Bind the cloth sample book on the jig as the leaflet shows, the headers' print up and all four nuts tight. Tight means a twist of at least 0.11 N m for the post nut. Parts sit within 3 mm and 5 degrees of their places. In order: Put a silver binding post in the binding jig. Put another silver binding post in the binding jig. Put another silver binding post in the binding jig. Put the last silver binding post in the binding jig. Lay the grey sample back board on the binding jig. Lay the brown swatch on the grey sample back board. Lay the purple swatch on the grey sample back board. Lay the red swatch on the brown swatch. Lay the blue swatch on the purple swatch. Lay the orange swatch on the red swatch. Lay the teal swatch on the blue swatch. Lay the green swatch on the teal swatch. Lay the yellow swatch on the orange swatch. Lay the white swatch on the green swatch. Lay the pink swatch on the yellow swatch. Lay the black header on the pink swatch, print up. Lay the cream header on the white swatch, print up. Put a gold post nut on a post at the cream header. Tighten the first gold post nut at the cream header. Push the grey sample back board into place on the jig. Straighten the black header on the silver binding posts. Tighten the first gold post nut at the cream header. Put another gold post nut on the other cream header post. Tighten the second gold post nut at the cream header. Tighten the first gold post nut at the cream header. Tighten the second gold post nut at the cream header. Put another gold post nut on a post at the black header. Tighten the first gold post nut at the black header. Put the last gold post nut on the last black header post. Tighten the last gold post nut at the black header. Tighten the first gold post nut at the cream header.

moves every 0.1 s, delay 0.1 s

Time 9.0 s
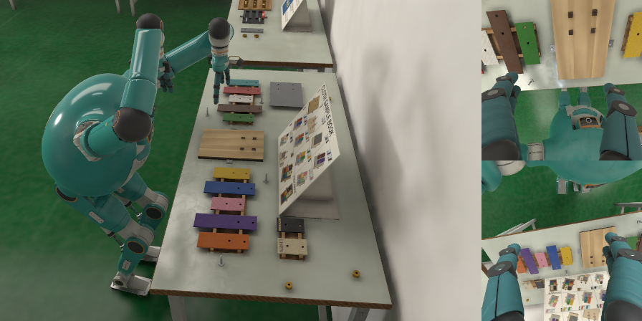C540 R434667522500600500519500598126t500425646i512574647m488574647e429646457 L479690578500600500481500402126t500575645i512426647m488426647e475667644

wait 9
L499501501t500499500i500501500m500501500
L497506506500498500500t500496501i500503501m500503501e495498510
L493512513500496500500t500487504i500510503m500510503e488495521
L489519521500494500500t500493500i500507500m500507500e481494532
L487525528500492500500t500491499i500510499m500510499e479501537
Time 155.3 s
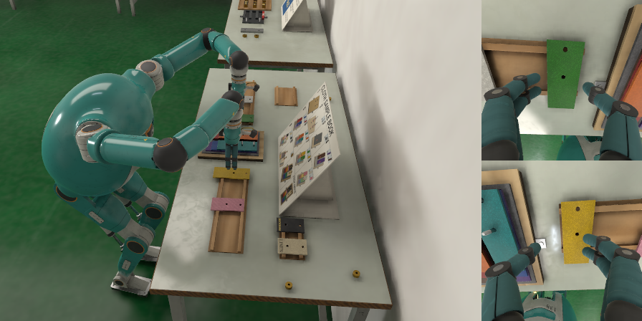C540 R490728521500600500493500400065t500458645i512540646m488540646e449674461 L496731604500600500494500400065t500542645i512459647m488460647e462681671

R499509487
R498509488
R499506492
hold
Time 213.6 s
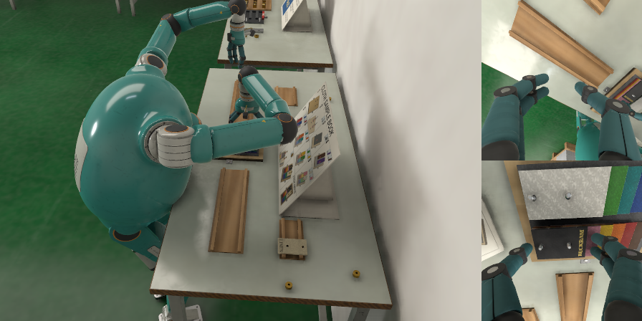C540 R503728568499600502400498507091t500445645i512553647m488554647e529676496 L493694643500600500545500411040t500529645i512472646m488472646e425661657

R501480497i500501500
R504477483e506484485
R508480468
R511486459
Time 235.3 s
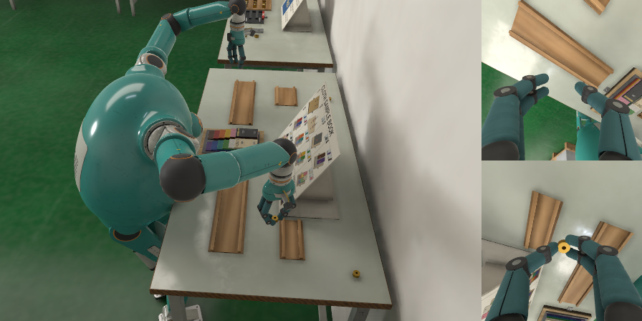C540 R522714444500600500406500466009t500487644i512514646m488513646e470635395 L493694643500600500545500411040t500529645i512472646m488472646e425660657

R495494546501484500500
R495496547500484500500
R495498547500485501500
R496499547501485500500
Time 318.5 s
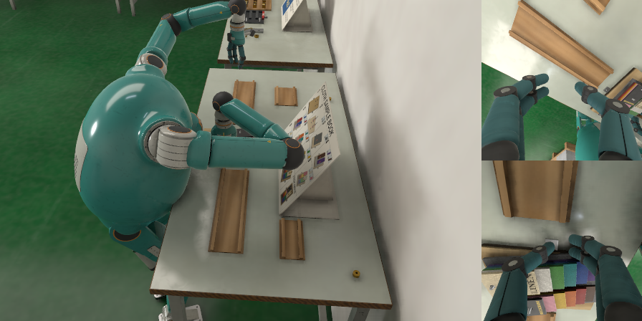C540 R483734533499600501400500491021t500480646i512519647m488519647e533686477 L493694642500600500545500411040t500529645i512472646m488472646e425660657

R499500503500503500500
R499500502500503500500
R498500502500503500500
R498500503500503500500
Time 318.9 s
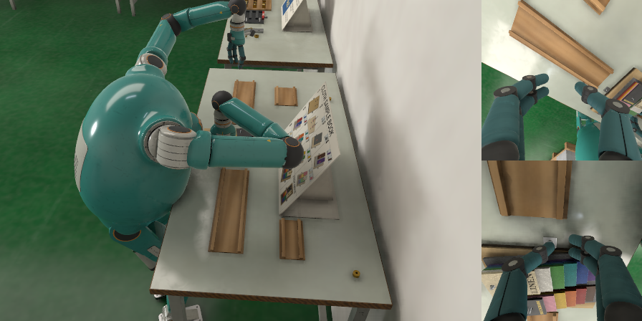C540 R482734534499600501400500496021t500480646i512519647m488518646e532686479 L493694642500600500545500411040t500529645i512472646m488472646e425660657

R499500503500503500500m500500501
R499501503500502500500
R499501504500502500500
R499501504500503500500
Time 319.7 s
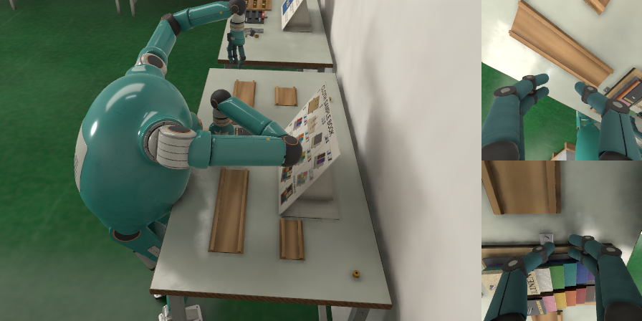C540 R481734536499600501400499503020t500480646i512519647m488517646e532686482 L493694642500600500545500411040t500529645i512472646m488472646e425660657

hold
Rm500502501
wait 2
R500501501m500503501
R500501501500501500500
R500501501
R500501501500501499500
R499501502
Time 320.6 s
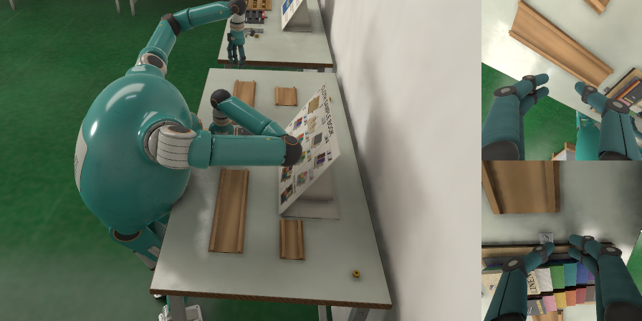C540 R481734537499600501400499504021t500480646i512519647m488518647e532686482 L493694642500600500545500411040t500529645i512472646m488472646e425660657

R499501502500501500500m500503501
hold
R500501501500501500500
R499501501
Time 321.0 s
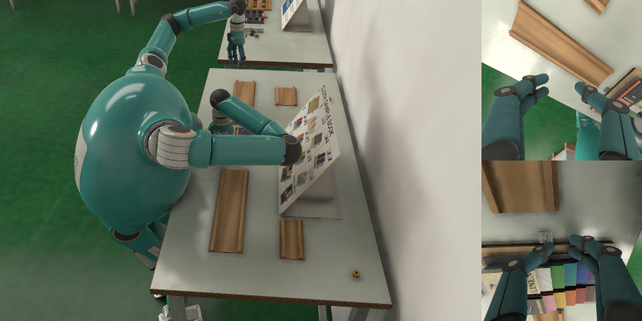C540 R480734537500600501400500505021t500480646i512519647m488518647e531686483 L493694643500600500545500411040t500529645i512472646m488472646e425660657

R499501501499501500500
hold
hold
hold
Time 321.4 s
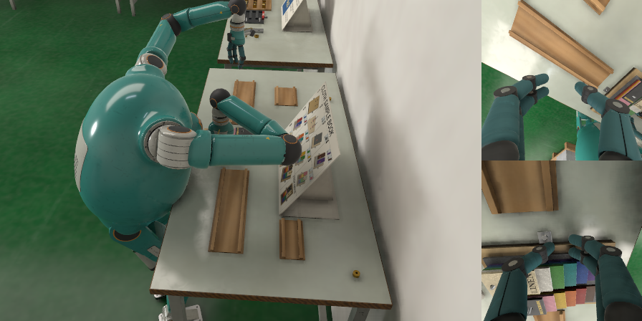C540 R480734537500600500400500506021t500480646i512519647m488518647e531686483 L493694642500600500545500411040t500529645i512472646m488472646e425660657

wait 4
R499501501500501500500
hold
hold
R500501501500501500500
R500501502
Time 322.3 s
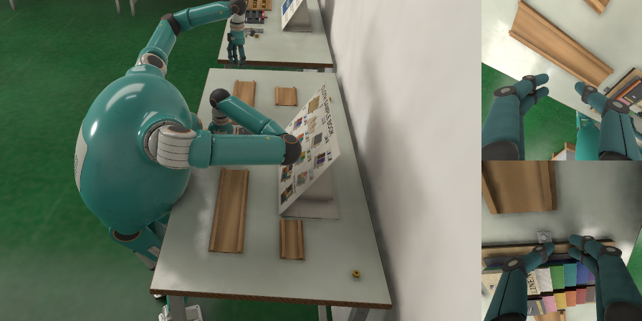C540 R480734537500600501400500507021t500480646i512519647m488518647e531686483 L493694642500600500545500411040t500529645i512472646m488472646e425660657

R500501502
hold
R500501501
R500501501500501500500
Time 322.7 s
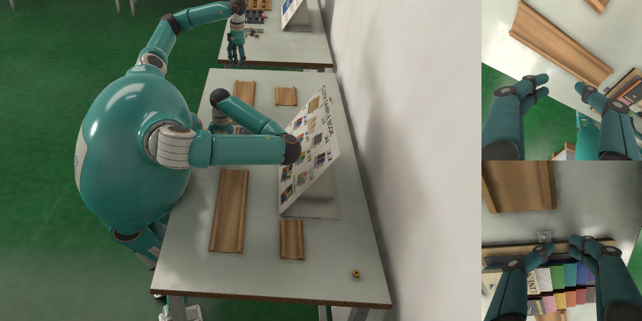C540 R480734538500600501400499508021t500480646i512519647m488518647e531686484 L493694642500600500545500411040t500529645i512472646m488472646e425660657

hold
hold
Rm500502500
hold
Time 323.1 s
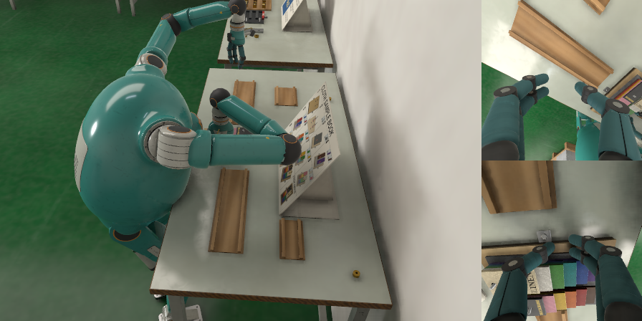C540 R480734538500600501400500509021t500481646i512519647m488520647e531686484 L493694642500600500545500411040t500529645i512472646m488472646e425660657

Rt500500499m500501500
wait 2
R502501498
R504500497t500500501
R504500496m500499500
R504500496
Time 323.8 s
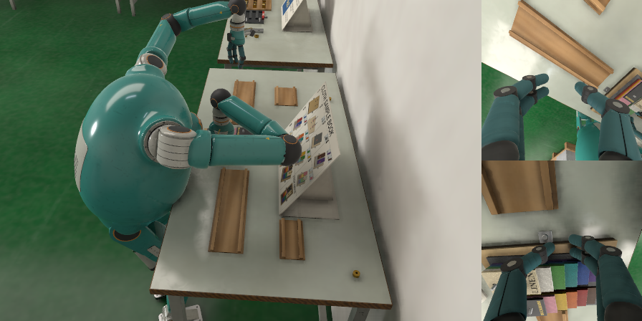C540 R481734538499600501400499509022t500481645i512519647m488520647e531686483 L493694643500600500545500411040t500529645i512472646m488472646e425660657

R506500497
R509500499m500499500
R514500499
R518500499500499500500
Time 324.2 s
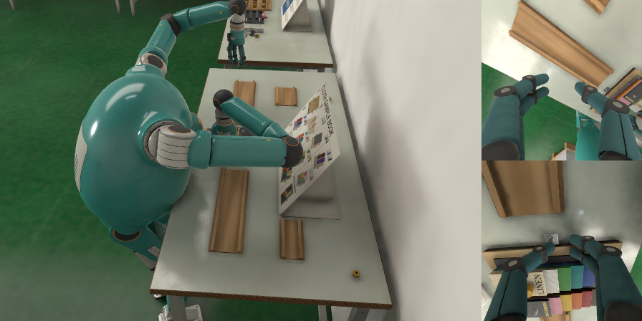C540 R484734536500600501400499509021t500481646i512519647m488519647e532686480 L493694643500600500545500411040t500529645i512472646m488472646e425660657

R520500499
R520501498
R519501499
R519500499
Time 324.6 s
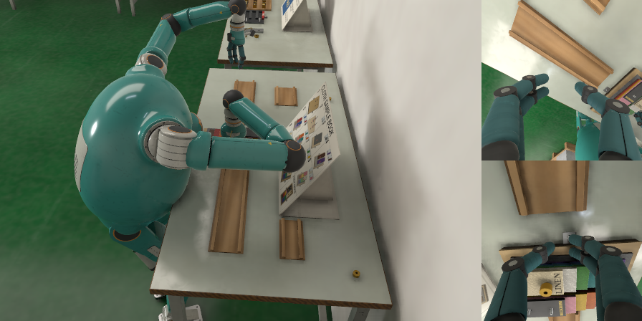C540 R492734536499600501400499508021t500481646i512519647m488519647e533685473 L493694643500600500545500411040t500529645i512472646m488472646e425660657

R519500499
R518501499
R518501499
R518500498
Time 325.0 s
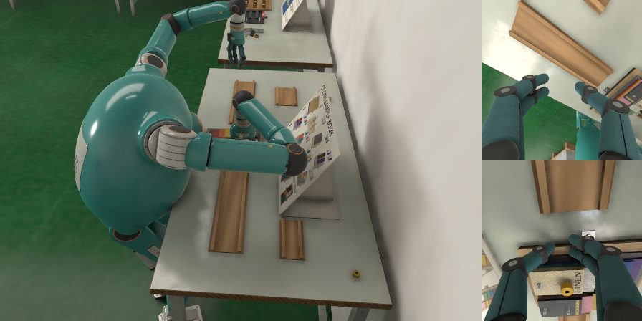C540 R500734535499600501400499508021t500481646i512519647m488519647e534684468 L493694643500600500545500411040t500529645i512472646m488472646e425660657

R519501498m500499500
R518501498500499500500
R515501499
R511500499
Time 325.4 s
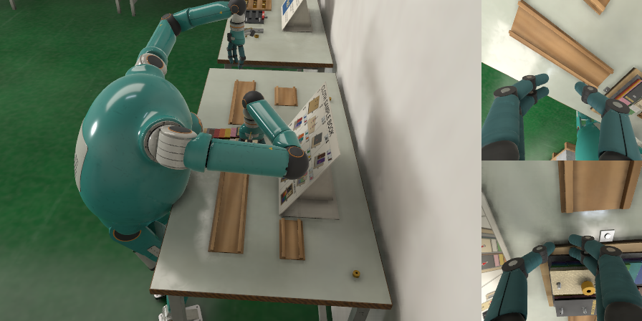C540 R508734534499600501400499507021t500481646i512519647m488519647e534683464 L493694643500600500545500411040t500529645i512472646m488472646e425660657

R507500500
R502501502
R500501502
hold
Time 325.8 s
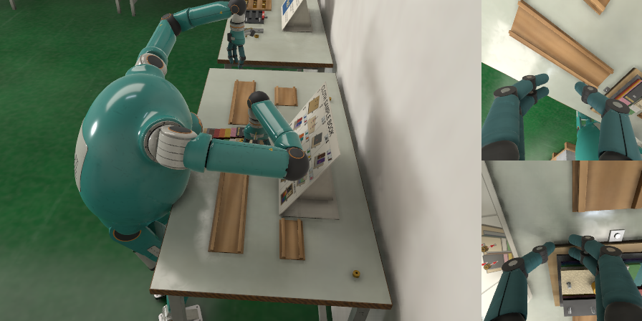C540 R511734534499600501400499507020t500481646i512519647m488518646e534683463 L493694642500600500545500411040t500529645i512472646m488472646e425660657

R501501502m500501500
hold
R501500502
Rm500501501
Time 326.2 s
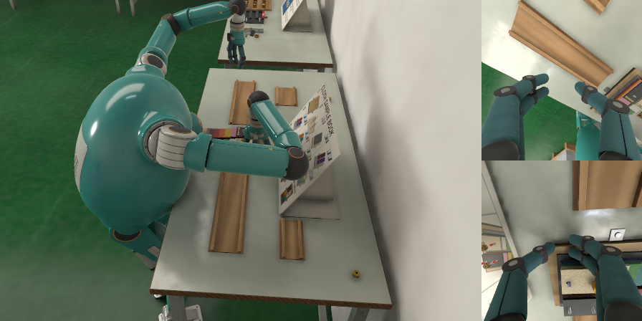C540 R512734535499600500400499507020t500481646i512519647m488518646e534683463 L493694642500600500545500411040t500529645i512472646m488472646e425660657

Rt500499500
hold
hold
hold
hold
R501500503
hold
hold
R501500503501500499500
R501500504m500501501
Rt500498500
R501500505
Rm500502501
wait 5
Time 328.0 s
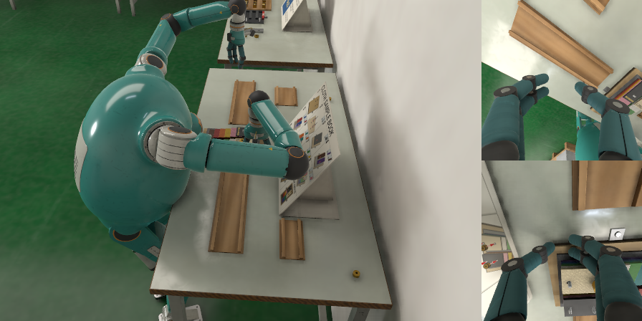C540 R512734535499600500400499508020t500481645i512519647m488518647e534683464 L493694642500600500545500411040t500529645i512472646m488472646e425660657

R501497501
R502494498501501499500
R503489496500507500500t500499500m500501500
R505484498500514500500t500501500m500499499
R506482502500518500500
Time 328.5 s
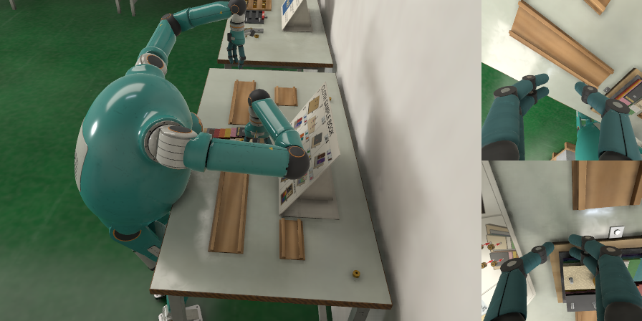C540 R512732534499600501401499512023t500479645i512519647m488520647e534681463 L493694643500600500545500411040t500529645i512472646m488472646e425660657

R507484506500519500500
R507488510500519500500
R507492513500519500500
R507494516500518500500
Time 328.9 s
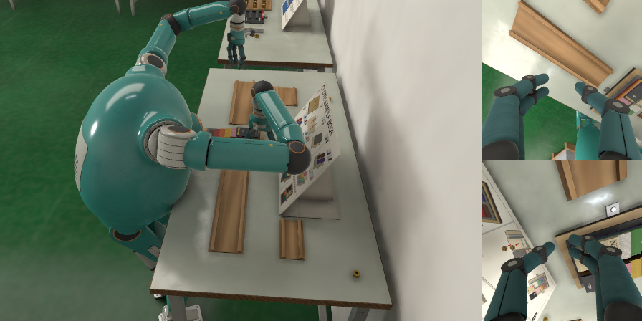C540 R515725537500600501408499540021t500480645i512519647m488518646e534678465 L493694643500600500545500411040t500529645i512472646m488472646e425660657

R507496517500518500500
R506498518500518500500
R505499518500519500500
R505499519500519499500
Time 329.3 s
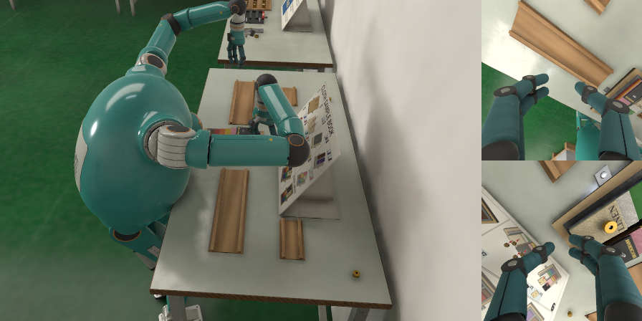C540 R518723544500600501423499564021t500480645i512519647m488518646e534677471 L493694643500600500545500411040t500529645i512472646m488472646e425660657

R506499519500518499500e498495517
R505500519500518500500
R504501519500518500500
R504502518500518500500
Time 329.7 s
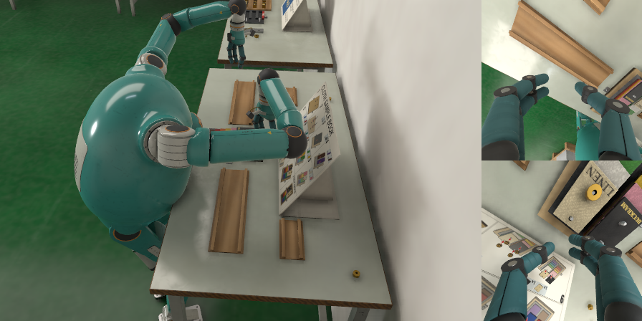C540 R521723552500600500444500583021t500480645i512519647m488518646e533675479 L493694643500600500545500411040t500529645i512472646m488472646e425660657

R504502518501519500500
R503503518501519500500
R502504518500518499500
R503506517500518499500
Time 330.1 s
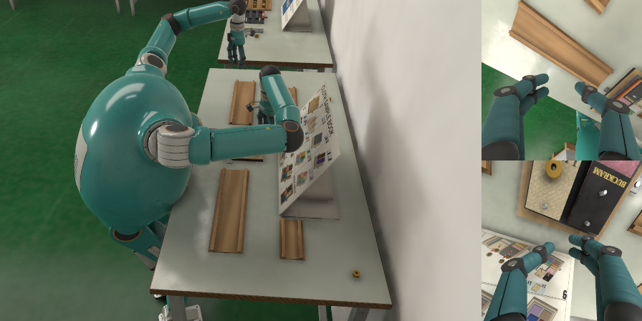C540 R522724560500600501470499595021t500480645i512519647m488518646e532676487 L493694643500600500545500411040t500529645i512472646m488472646e425660657

R503508515500518500500
R502511513500518500500
R501514510501517500500
R501511506501511500500
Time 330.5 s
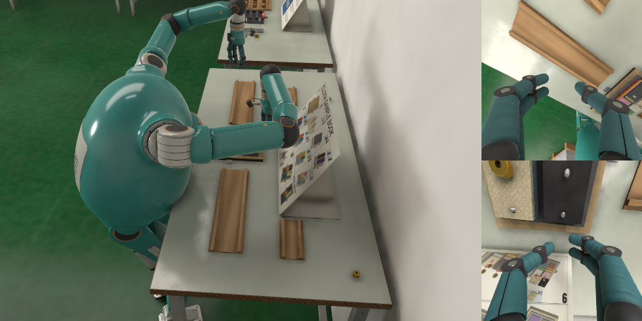C540 R524727567500600500498500600021t500480645i512519647m488518646e530678493 L493694643500600500545500411040t500529645i512472646m488472646e425660657

R500506502
R500505500
R499507500
R499507500
